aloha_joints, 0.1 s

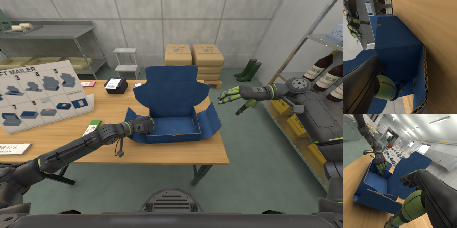R joints 39 57 -23 87 127 -81 -67, 460 -261 171, 7 52 -85, 12 84 53, 96, tips 15 -12 123, 21 104 125, 4 99 126, -13 100 123, -29 94 107. L joints 30 55 -54 120 42 -25 -48, 473 116 40, 81 -10 -58, 6 99 -9, 0, tips 15 -42 122, 17 -53 124, 6 -45 63, -10 -43 56, -22 -42 51. Torso joints 351. Base. Head 0 49. Camera 99 -1 537, 66 0 -75, 0 -100 0
[0.517, 0.961, -0.939, 2.103, 0.726, -0.440, -0.834, 0.00, 0.015, -0.042, 0.122, 0.017, -0.053, 0.124, 0.006, -0.045, 0.063, -0.010, -0.043, 0.056, -0.022, -0.042, 0.051, 0.682, 1.000, -0.398, 1.513, 2.214, -1.410, -1.169, 1.00, 0.015, -0.012, 0.123, 0.021, 0.104, 0.125, 0.004, 0.099, 0.126, -0.013, 0.100, 0.123, -0.029, 0.094, 0.107, 0.351, 0.000, 0.000, 0.000, 0.001, 0.851]

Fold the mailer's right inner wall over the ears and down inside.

[0.498, 0.960, -0.940, 2.097, 0.704, -0.425, -0.839, 0.00, 0.020, -0.075, 0.103, 0.025, -0.015, 0.097, 0.007, -0.044, 0.064, -0.010, -0.043, 0.056, -0.022, -0.042, 0.051, 0.682, 1.000, -0.398, 1.512, 2.214, -1.410, -1.169, 1.00, 0.015, -0.012, 0.123, 0.021, 0.105, 0.124, 0.004, 0.106, 0.125, -0.013, 0.107, 0.122, -0.029, 0.105, 0.102, 0.351, 0.000, 0.000, 0.000, 0.001, 0.851]
